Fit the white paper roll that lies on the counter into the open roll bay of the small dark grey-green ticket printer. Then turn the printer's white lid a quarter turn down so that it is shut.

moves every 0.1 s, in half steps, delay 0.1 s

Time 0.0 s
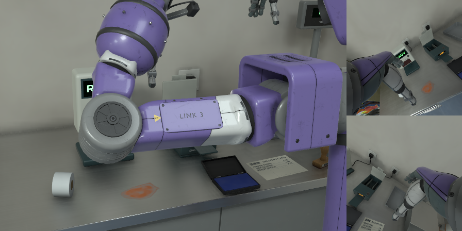C523 R564551558500600500464500593096t515488623i521606624m504606625r487607622e639539542 L485574490500600500536500407096t515512623i521394624m504394625r487393622e475573412

hold
Lm500502500
Li498500500m500519499r500511501
Li496500500m500544485r500542494
Li495500500m502555462r502564467
Lm502542456r503552448
Li498500500m502518468r503524455
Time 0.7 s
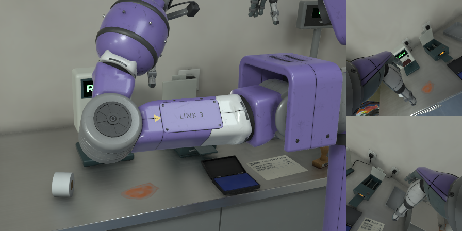C523 R564551558500600500464500593096t515488623i521606624m504606625r487607622e639539542 L485574490500600500536500407076t515512623i517395624m505447600r488449604e475573412

Lr501503475
Lm500501494r500500492
Lm500500496r500500496
L494506500501496499500
L487514498503492497500m500500498
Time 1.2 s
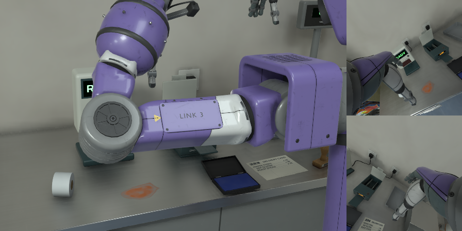C523 R564551558500600500464500593096t515488623i521606624m504606625r487607622e639539542 L485574490500600500536500407072t515512623i516395624m506456576r490460567e475573412

L475526496506484495500t500498501i500502501
L462538494510474493500t500491503i500509503m500500498r500500499
L454546494512470492500t500497501i500503501m500501500r500499500
L449548495512468492500i500502500
L448548494512466492500t499500500i499500500m500500501r500500501
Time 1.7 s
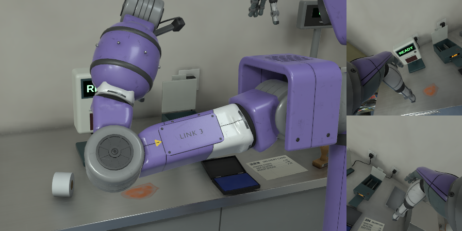C523 R564551558500600500464500593096t515488623i521606624m504606625r487607622e639539542 L476584489506599509555504416064t515507625i516400626m506457574r490460566e477586411

L446548492513466493500t500493501i500506501m500500499r500500499
L446550492514466492500t500498500i500501500m500499500r500501500
L451550491513466491500t500498501i500504501
L451552491513466491500t500501499i500500499r500500501
L451552491512466492500t500496501i500504501
